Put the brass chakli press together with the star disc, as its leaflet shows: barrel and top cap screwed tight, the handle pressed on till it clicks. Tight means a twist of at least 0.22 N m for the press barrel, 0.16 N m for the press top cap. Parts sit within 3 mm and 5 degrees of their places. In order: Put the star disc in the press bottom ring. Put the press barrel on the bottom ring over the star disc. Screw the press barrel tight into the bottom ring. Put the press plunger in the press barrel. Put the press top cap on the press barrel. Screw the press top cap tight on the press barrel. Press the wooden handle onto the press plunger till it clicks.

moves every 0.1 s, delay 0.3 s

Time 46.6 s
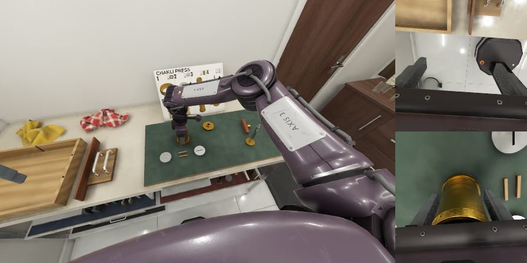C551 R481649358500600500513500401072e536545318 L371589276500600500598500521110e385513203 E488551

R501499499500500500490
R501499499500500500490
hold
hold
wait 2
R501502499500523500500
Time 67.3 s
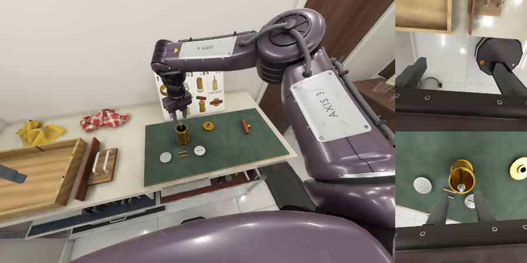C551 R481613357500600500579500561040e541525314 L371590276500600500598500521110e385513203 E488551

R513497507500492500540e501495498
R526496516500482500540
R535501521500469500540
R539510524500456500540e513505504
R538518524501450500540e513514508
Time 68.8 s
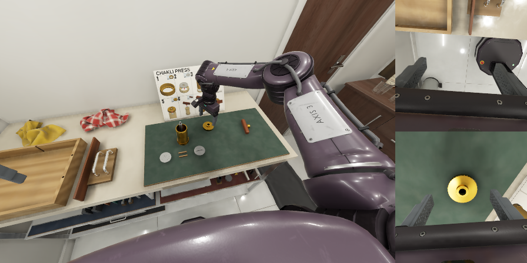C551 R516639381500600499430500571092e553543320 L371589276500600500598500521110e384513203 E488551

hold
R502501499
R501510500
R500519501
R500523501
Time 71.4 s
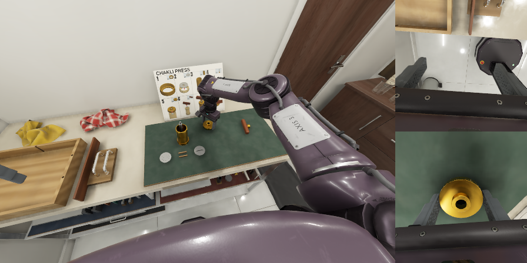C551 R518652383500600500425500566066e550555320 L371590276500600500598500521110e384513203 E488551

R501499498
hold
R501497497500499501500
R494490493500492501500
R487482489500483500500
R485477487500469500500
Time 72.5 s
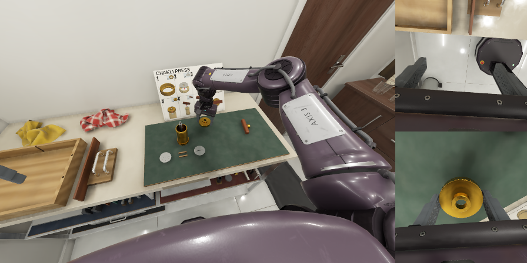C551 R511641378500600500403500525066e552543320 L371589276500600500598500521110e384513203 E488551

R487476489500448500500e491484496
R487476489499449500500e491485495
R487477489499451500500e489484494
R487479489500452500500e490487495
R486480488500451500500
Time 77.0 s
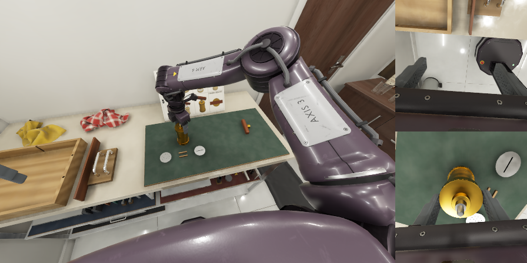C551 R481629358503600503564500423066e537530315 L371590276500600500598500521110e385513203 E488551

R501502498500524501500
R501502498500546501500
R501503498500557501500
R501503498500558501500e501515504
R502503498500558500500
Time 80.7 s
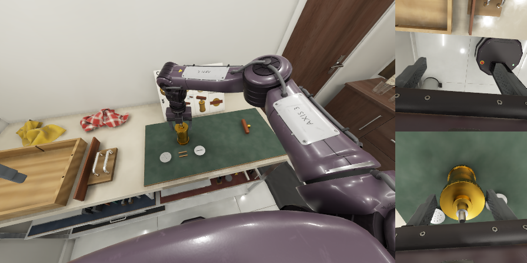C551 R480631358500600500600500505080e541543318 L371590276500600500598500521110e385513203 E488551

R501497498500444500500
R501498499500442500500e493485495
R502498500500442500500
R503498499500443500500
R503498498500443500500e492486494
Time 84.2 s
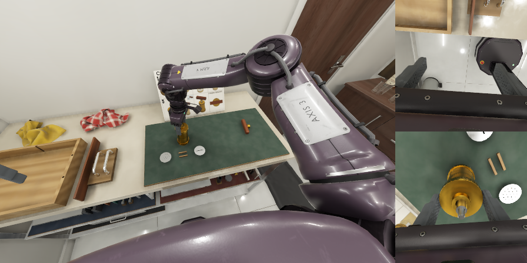C551 R481630358500600500466500406066e540535317 L371590276500600500598500521110e384513203 E488551

R502504497499559500500e497505500
R502504497500558500500e497504500
R502504497500558500500e497504500
R502504497499558501500e496503500
R502504497499558501500e497503500
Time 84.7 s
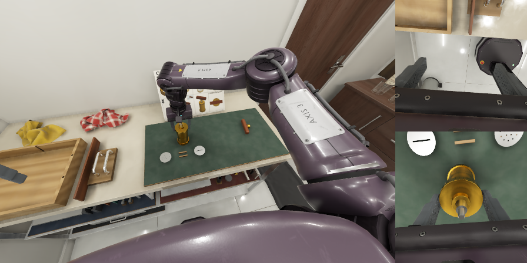C551 R481630358500600500401500490066e541539318 L371590276500600500598500521110e384513203 E488551

R502504497500559500500e497504500
R502504497500559500500e496504500
R502504497500558501500e497506501
R502504497500558501500e496503500
R502504498499559501500e496503500
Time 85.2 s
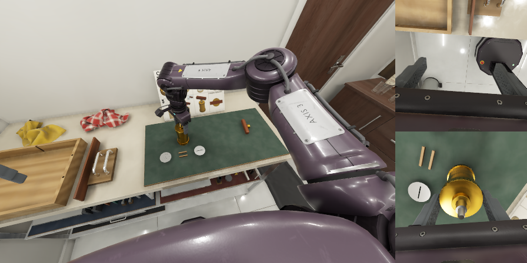C551 R481630358500600501447500585066e541539318 L371590276500600500598500521110e384513203 E488551

R501504497499559500500e497505500
R501504497499559500500e496505500
R501504497499558500500e496502499
R501504497499558501500e499507501
R502504497500554501500e499511502
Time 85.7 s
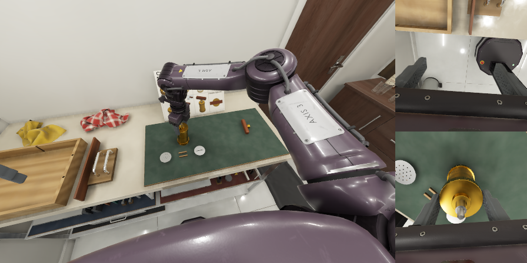C551 R481630358500600501553499585066e541540318 L371590276500600500598500521110e384513203 E488551

R502504497499534501500e498509501
R502504497499512501500e498508501
hold
hold
R502503497500500500514
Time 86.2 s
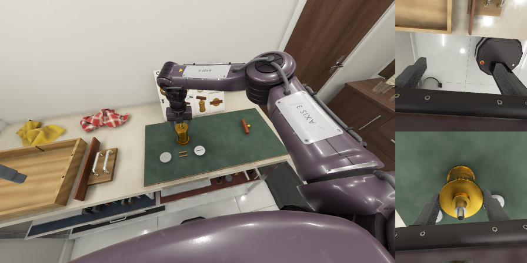C551 R481630358500600501600500507066e541541319 L371589276500600500598500521110e385513203 E488551

hold
hold
R502503497499501500500
R501500499
hold
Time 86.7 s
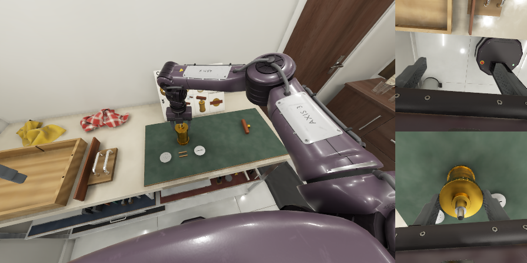C551 R481630358500600501600500505066e542542319 L371590276500600500598500521110e384513203 E488551

R501499499500496500500
R502499499500475500500
R502498499500453500500
R502497499500444500500e494486496
R502497499500443500500
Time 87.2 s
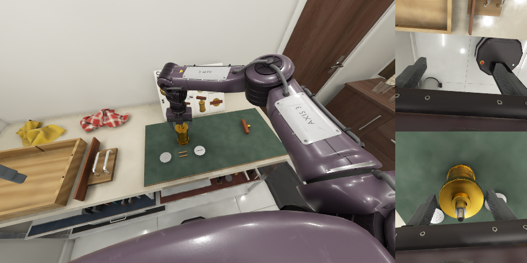C551 R481631357500600500600500507080e541542319 L371590276500600500598500521110e385513203 E488551

R501497499500442500500
R501498500500442500500e491485494
R502499500500443500500
R502499499500443500500
R501499498500443500500e494495497
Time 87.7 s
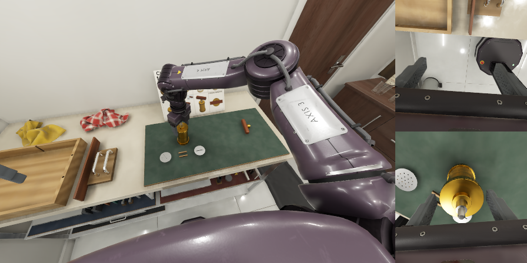C551 R481630357500600500546500589080e540535317 L371589276500600500598500521110e385513203 E488551

R501499499500442500500e497500499
R501500499500442500500e498503500
R502500499500443500500e498503500
R502499499500443500500e498502500
R501499499500443500500e497502500
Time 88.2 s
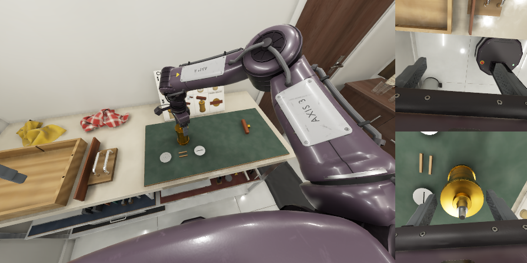C551 R481630357500600500440500580080e538530315 L371590276500600500598500521110e385513203 E488551

R501499499500442500500e497502500
R501500499500442500500e497503500
R502500499500443500500e497502500
R502499499500443500500e497500499
R501499499500442500500e498503500
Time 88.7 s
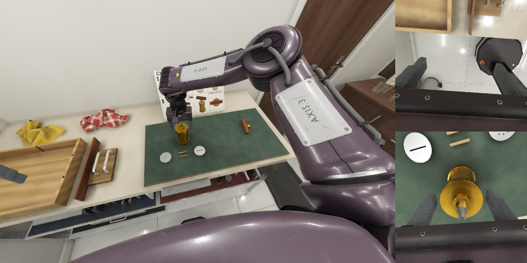C551 R481630357500600500402500482080e538530315 L371590276500600500598500521110e384513203 E488551

R501499499500442500500e498503500
R502499499500443500500e497502500
R502499499500447500460e497502500
R501500499500467500460
R501500499500489500460
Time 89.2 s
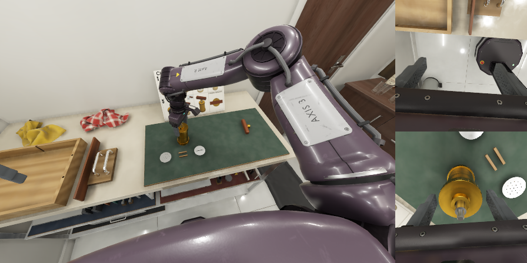C551 R481630357500600500473500404080e538530315 L371590276500600500598500521110e385513203 E488551

hold
hold
R502499499500500500460
R502499498500500500490
R502499498500500500490
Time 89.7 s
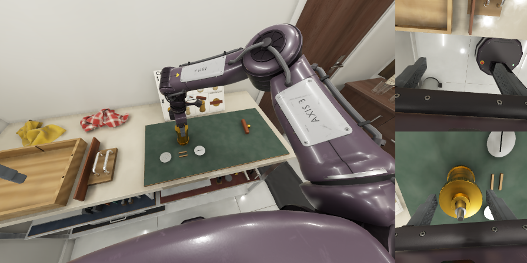C551 R481630357501600500524500403072e537529315 L371590276500600500598500521110e385513203 E488551

R502499498500504501490
R501500498500525501500
R501501498500547500500
R502502498500556500500
R502503498500557500500
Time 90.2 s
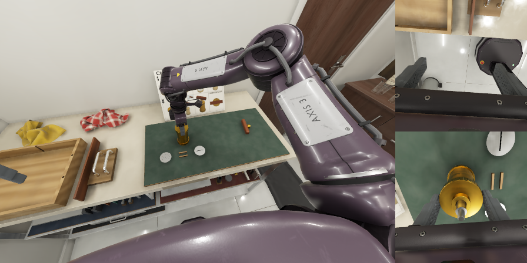C551 R481630357500600501516500401066e538529315 L371590276500600500598500521110e385513203 E488551

R502503498500558500500
R502503498500558500500
R502503498500558500500e500511502
R502503498500558500500e497504500
R502503498500558500500e497504500
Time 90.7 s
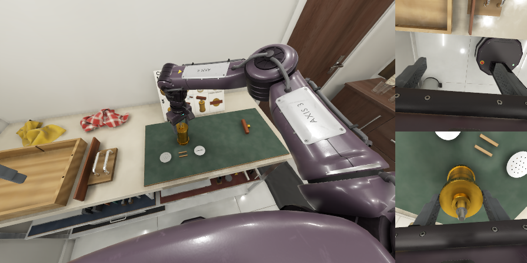C551 R481630358500600500421500439066e541538318 L371590276500600500598500521110e384513203 E488551

R502503498500558500500e497504500
R502503498500558500500e496501499
R502503498500558501500e497503500
R502503498500558501500e499506501
R502503498500559501500e497503500
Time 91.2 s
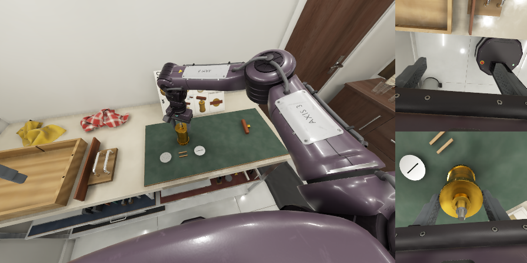C551 R481631358500600500410500544066e541540318 L371590276500600500598500521110e384514203 E488551

R502503498500558500500e497501499
R502503498500558500500e497503500
R503503498500558500500e497503500
R503503498500558500500e497503500
R503503498500558500500e497503500
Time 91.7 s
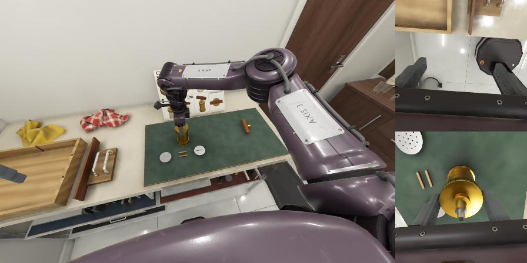C551 R481630358500600500500500600066e541539318 L371589276500600500598500521110e385513203 E488551

R502503498500558500500e496504500
R502503498500558500500
R502503498500554500500
R502503498500534500500
hold
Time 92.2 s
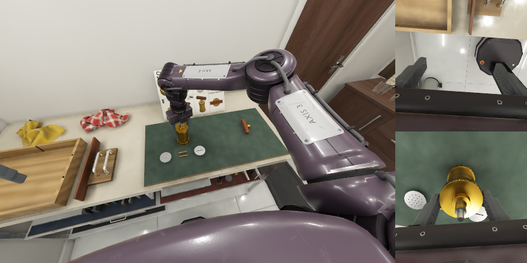C551 R481631358500600501590500545066e541540318 L371590276500600500598500521110e384513203 E488551

hold
hold
R502503498499500500514
hold
R502503498500500500500
hold
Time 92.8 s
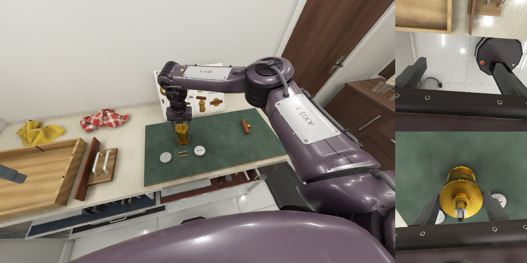C551 R481631358500600501600500505066e542544319 L371590276500600500598500521110e384513203 E488551

hold
hold
R502498498500488500500
R501497498500466500500e494489497
R501497499500451500500
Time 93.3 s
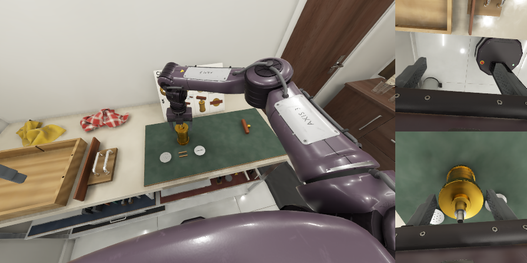C551 R481632357500600500600500505080e542544319 L371590276500600500598500521110e384513203 E488551

R501498499500447500500
R502498499500446500500
R502497499500446500500e493486496
R501498499500447500500
R501499499500447500500
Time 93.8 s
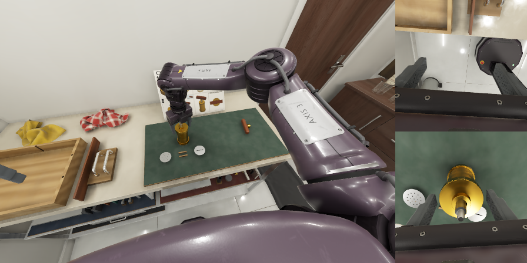C551 R481631357500600500576500565080e541539318 L371589276500600500598500521110e385513203 E488551

R502500498500447500500
R502499499500447500500
R502499500500447500500e496498498
R501499499500446500500e499504500
R501500499500446501500e499505501
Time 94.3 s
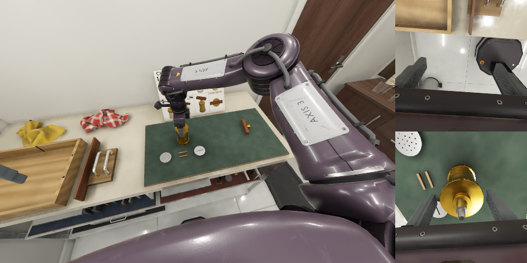C551 R481631357500600500483500599080e538532316 L371590276500600500598500521110e384514203 E488551

R502499499500447500500e498502500
R502499499500447500500e496500499
R501499499500447500500e496501499
R501499499501447500500e498502500
R501500499500446500500e498503500
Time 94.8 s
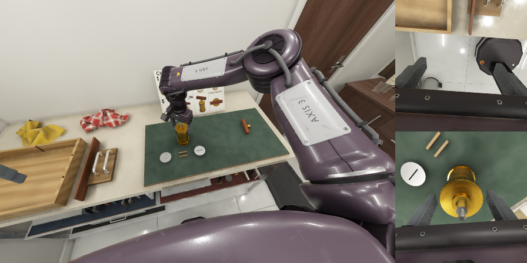C551 R481630357500600500407500536080e538531315 L371590276500600500598500521110e384513203 E488551

R502500499500446500500e497502500
R502499499500447500500e498502500
R502499499500447500500e498502500
R501499498500447500500e497500499
R501499499500459500460
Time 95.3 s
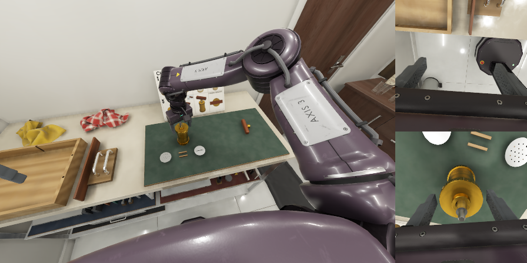C551 R481631357500600500422500438080e538531315 L371590276500600500598500521110e385513203 E488551

R501499499500481500460
R502500499500495500460
hold
hold
R501499499500501500460
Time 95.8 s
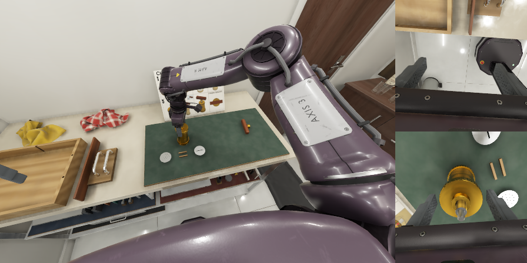C551 R481630357501600500489500401080e538530315 L371590276500600500598500521110e384513203 E488551

R501499498500501500490
R501499498500500501490
R501500498500513501490
R501501498500535500500
R501502498500550500500
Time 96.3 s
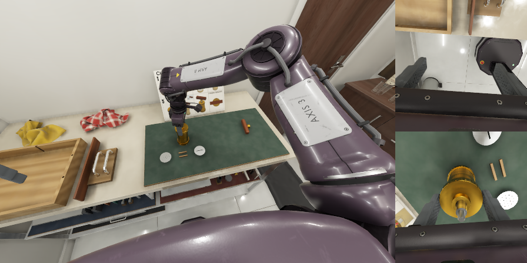C551 R481631357501600500489500401066e537530315 L371590276500600500598500521110e384513203 E488551

R501504499500555501500
R501504499500556501500
R501505499500556500500
R502505499500556500500
R502505499500555500500e499509501
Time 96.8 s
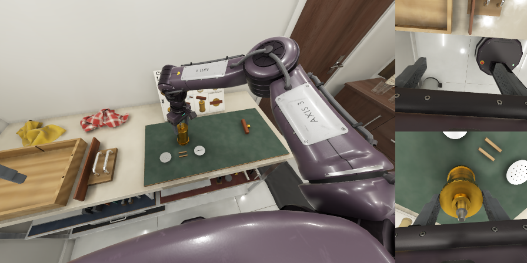C551 R481631358500600500430500429066e540535317 L371590276500600500598500521110e384514203 E488551

R502505499500556500500e498504500
R502505499500556501500e497502500
R502505499500556501500e497503500
R502505499500555501500e499505501
R503505499500555501500e499504501
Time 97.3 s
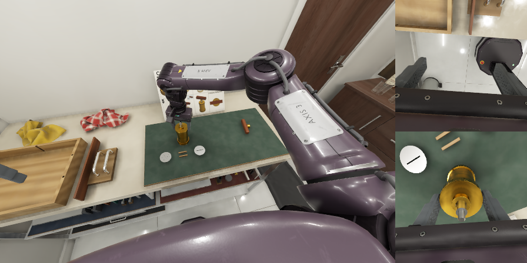C551 R481631358500600500404500527066e541540319 L371590276500600500598500521110e384513204 E488551

R503505499500556501500e499505501
R503505499500556500500e499504500
R503505498500556500500e499503500
R503504498500556500500e498503500
R503504498500556500500e497503500
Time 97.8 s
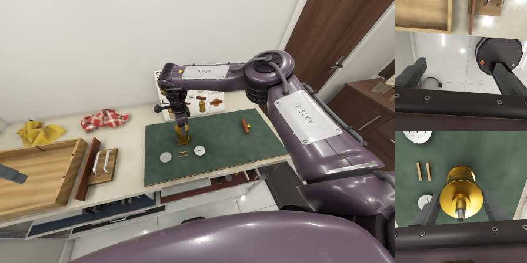C551 R481631358500600500477500597066e541541319 L371590276500600500598500521110e384514204 E488551

R503504498500547500500e497503500
R503504498500532500500e497503500
R503504498500523500500e496503500
R502504499500520500500
R502504499500515500500
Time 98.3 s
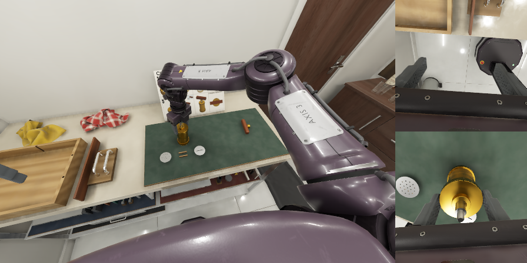C551 R481631358500600500570500571066e541540318 L371590276500600500598500521110e384514203 E488551

hold
hold
R502501499
R502499499499502500517
hold
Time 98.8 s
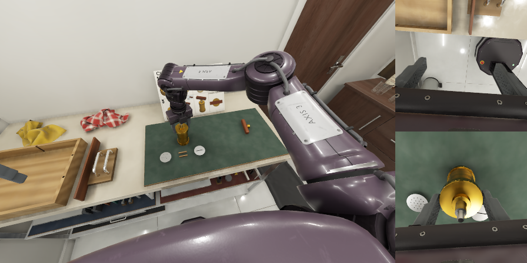C551 R481631358500600501588500548066e541541319 L371590276500600500598500521110e384514204 E488551

R502498498500501500500
hold
R502499499
hold
R501498499
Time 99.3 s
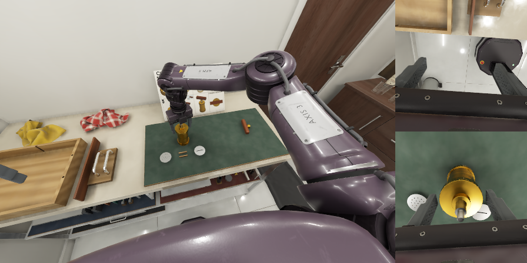C551 R481631357500600501588500547083e542541318 L371590276500600500598500521110e385514203 E488551

R501490499e496490497
R501480499e496484496
R502472498e496480495
R502468498e495476493
R502471499e495480493
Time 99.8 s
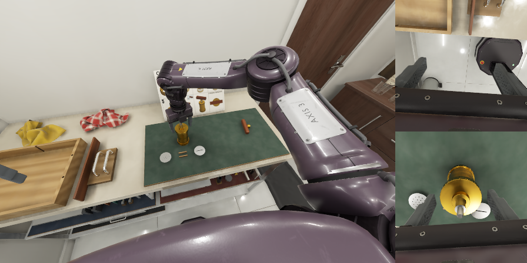C551 R481628357500600500589500546083e541538318 L371590276500600500598500521110e385513203 E488551

R501477499
R501487499
hold
hold
hold
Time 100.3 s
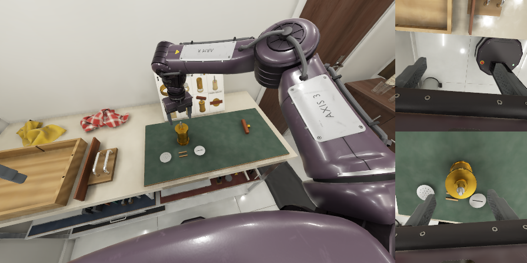C551 R481614358500600501589500546083e541528315 L371590276500600500598500521110e384514203 E488551

R516498504500500500467
R532496510500501500500
R544498514500503500500
R551502517500505500500
R553506518500506500500e530502501
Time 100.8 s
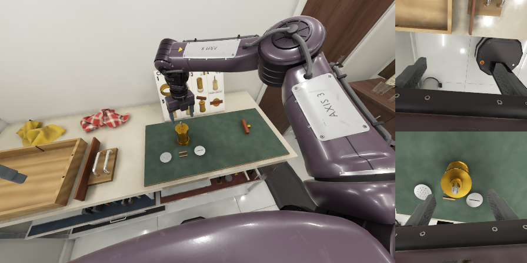C551 R485613359500600500589500546083e544527315 L371590276500600500598500521110e385514203 E488551

R553510518500506500500e528503500
R551512517500506500500e526506500
R551515516500506500500e523508500
R549517516500506500500
R548518516500506500500
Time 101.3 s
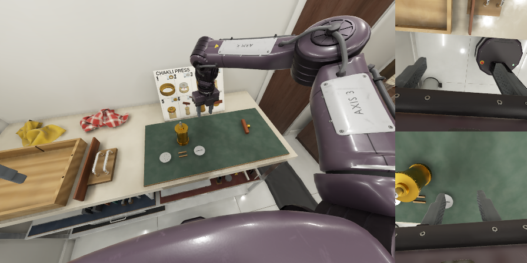C551 R512616369500600500593500537050e561527316 L371590276500600500598500521110e384514203 E488551

R548519516501506500500
R547520516501506500500
R548522516500506500500
R549523517500506500500
R549524517500506500500e500528505
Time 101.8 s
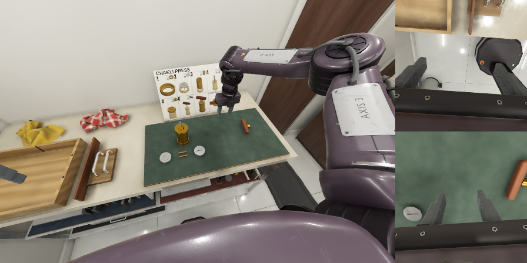C551 R539626379500600500597500526050e574533316 L371590276500600500598500521110e384514203 E488551

R547523516501505500500e498530504
R541521513501503499500e492526505 Le501497504
R532516511e485525506
R517508505e488516504
R505503499
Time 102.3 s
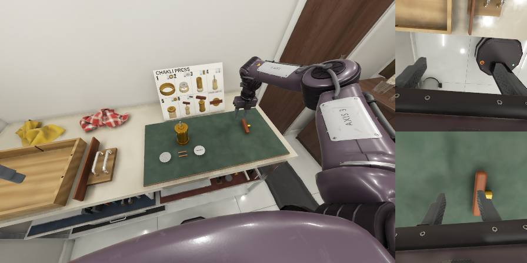C551 R565639388500600500599500516050e577544317 L371589276500600500598500521110e384513203 E488551

hold
R500499498
hold
hold
hold
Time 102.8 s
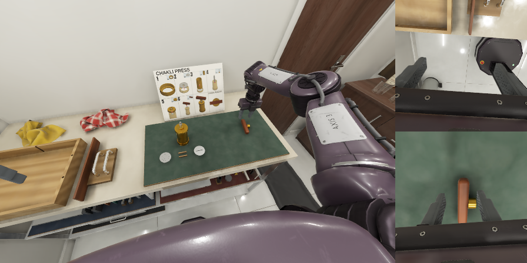C551 R572643391500600500599500516050e575551318 L371590276500600500598500521110e384513203 E488551

hold
R500499497
R499499497
hold
hold
hold
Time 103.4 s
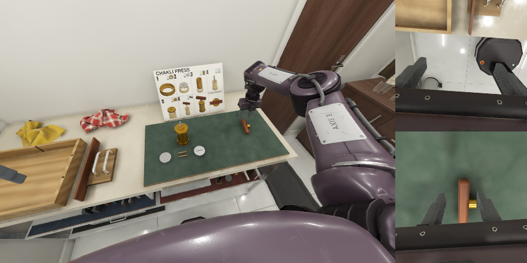C551 R571643391500600501599500516050e574551318 L371590276500600500598500521110e384513203 E488551

R503504495500504500500
R505510492500507501500
R505517491500507501500
R504521492500505500500
R502521495500503500500
R501517498
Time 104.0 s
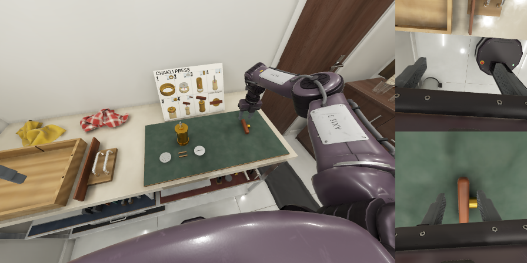C551 R572645390500600500599500510050e577552317 L371590276500600500598500521110e385513203 E488551

R501512498
R501506498
R501501498
hold
hold
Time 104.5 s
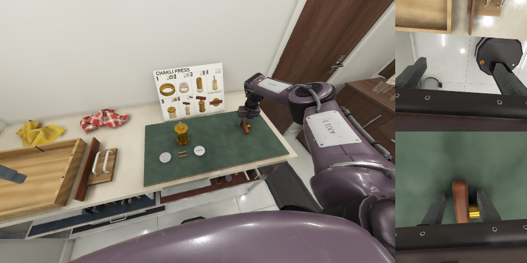C551 R573656388500600500600500505050e576558317 L371590276500600500598500521110e384513203 E488551

R500499498500500500460
R500499498500500500460
R501500498500500500460
hold
hold
R500499498500500500465
